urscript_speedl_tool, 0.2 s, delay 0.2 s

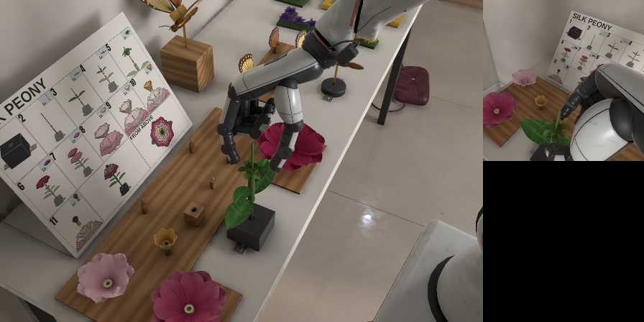R 20 595 562, -10 91 -41, -98 0 22, 30, tips 21 31 176, 22 102 178, 9 62 105, -14 57 94, -30 55 85. Camera 1540, 0 73 68, 100 0 0

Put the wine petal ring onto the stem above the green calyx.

speedl(in_tool([-0.185, -0.040, -0.095, 0.05, -0.28, -0.24]), a=5)
rq_move(199)
set_thumb([0.000, 0.000, 0.000])
set_index([0.000, 0.000, 0.000])
set_middle([0.000, 0.000, 0.000])
set_ring([0.000, 0.000, 0.000])
set_little([0.000, 0.000, 0.000])
